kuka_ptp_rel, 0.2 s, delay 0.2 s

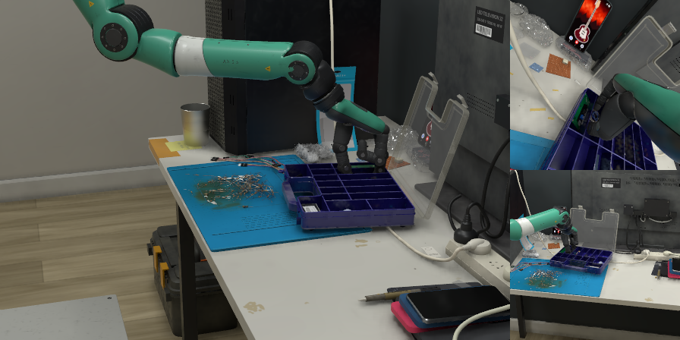R joints 30 27 62 9 -53 -26, 716 -321 33, -2 -11 -99, 99 -17 0, 18, tips 21 32 153, 23 86 155, 9 55 79. Camera 76 -1831 633, 25 91 -34, 96 -27 -1

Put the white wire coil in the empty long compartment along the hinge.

PTP_REL {A1 0.00, A2 -0.03, A3 0.33, A4 -0.04, A5 -0.29, A6 0.06}
GRIP(21.8)
SET_middle({middle_x -0.5, middle_y 0.5, middle_z 3.9})
